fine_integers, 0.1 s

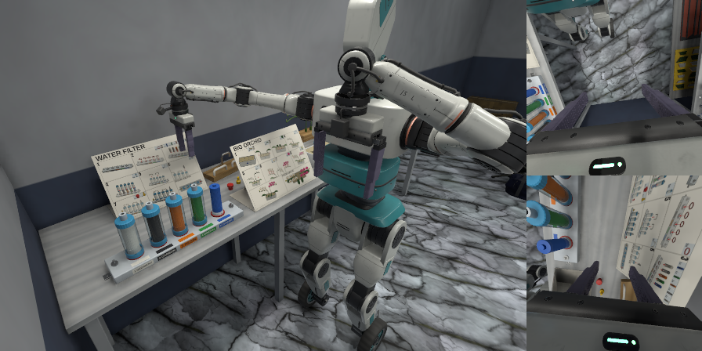R 443 -575 1043, 0 0 -100, 1 -100 0, 72. L 406 170 1185, 0 0 -100, 0 100 0, 128. Base. Camera 918 479 1516, -57 -67 -48, -75 66 -2
44349,-57534,104312,-31405,-97,-2,7169,40645,16978,118542,-4,-31402,9,12800,0,0,0

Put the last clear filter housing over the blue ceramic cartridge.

44314,-57536,104336,-31405,-97,-21,7169,40603,16983,118563,-1,-31415,8,12800,-3716,0,0
